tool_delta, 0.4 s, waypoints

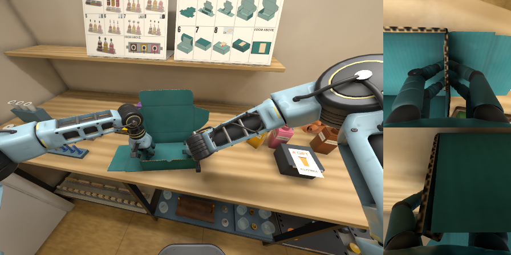R 16 464 368, -4 79 61, -100 0 -6, 47, tips 18 -34 131, 19 29 131, -19 17 131, -19 -34 131. L -204 483 340, 0 100 1, -100 0 -6, 0, tips 19 5 129, 19 -7 129, -19 -3 130, -19 8 130. Base. Head 0 43. Camera 499, 0 68 73, 100 0 0

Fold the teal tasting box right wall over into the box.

R500497504500500500453t500529493i500463487m500463482r500539488 L500501515500500500500t500471479i500540464m500539464r500459465 B500500500
